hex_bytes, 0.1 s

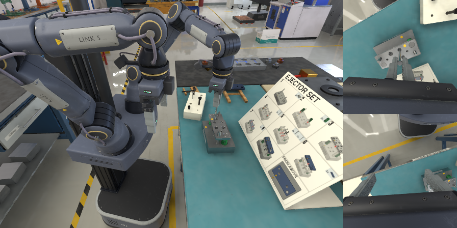R -44 309 393, 0 100 0, 22 0 97, 110. L 170 407 585, 0 100 0, 48 0 88, 10. Base. Camera 589, -1 62 79, 100 2 0

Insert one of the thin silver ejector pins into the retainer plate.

800800800800800800000800808810800800800FFF800800800
